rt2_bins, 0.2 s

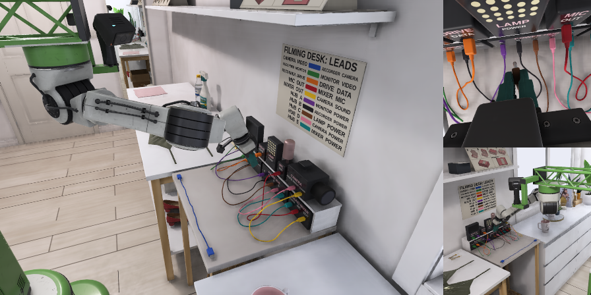R 896 -7 937, 42 3 -91, 6 -100 0, 11. Base. Camera 473 -799 1492, 30 82 -48, 94 -35 -1

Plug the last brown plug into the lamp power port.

0 147 126 122 128 129 119 255 128 128 128
